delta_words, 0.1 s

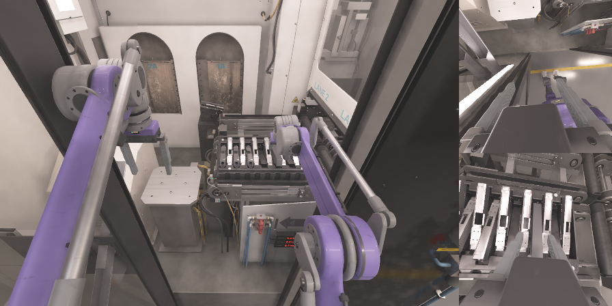R 209 536 742, 9 79 60, 100 -9 -3, 46. L -205 366 405, 0 100 0, 100 0 -1, 80. Camera 1626, 0 61 79, 100 0 0

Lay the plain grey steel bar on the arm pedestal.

R down 1 away 2 tipaway 0 open 3 L right 0 tipaway 0
